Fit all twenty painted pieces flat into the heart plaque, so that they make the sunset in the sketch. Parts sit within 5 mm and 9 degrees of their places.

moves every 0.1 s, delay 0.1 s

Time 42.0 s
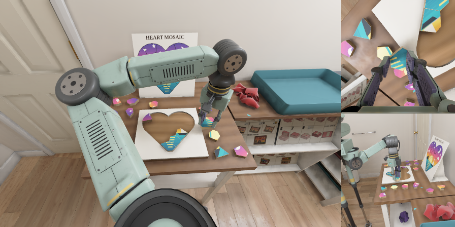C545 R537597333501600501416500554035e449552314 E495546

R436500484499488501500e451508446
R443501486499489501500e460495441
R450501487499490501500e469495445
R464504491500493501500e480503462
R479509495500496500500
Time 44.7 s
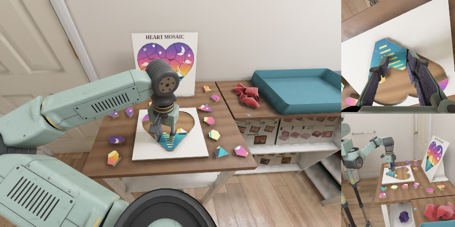C545 R499605322501600500405500532040e421558278 E495546

R500499500
R500492500
R501486500500499500500
R506488501500495500500
R513494502500489500512
R526498504500480500500
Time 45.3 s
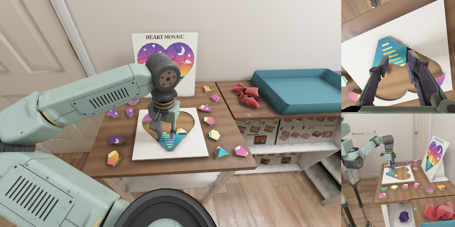C545 R500601322500600501404500529040e422556279 E495546

R539500505500470500500
R549500506500462500500e533476541
R554500507500458500500e537490550
R557500508500456499500e542501553
R557501507501456499500e545507551
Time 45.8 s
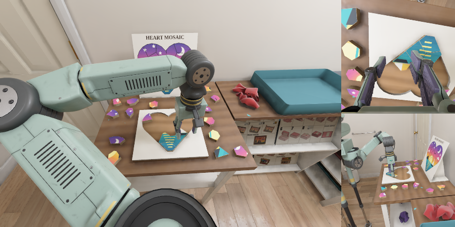C545 R522601325499600500404499471052e437545297 E495546

R552503506501459500500e544502541
R543506506501466499500e538505531
R532510504500475499500e527507522
R519512503500485499500e515505512
R508509501501493499500
